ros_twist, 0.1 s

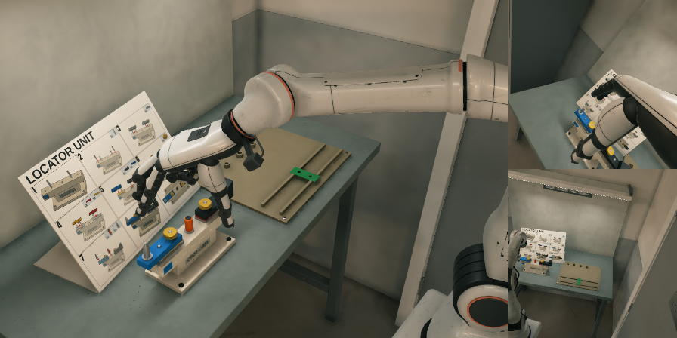R 550 254 245, 10 6 -99, 84 53 11, 136, tips 22 -15 175, 34 146 178, 9 149 178, -14 57 94, -30 55 84. Camera -33 748 882, 52 -62 -58, -76 -65 0

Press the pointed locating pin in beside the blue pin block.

finished: true
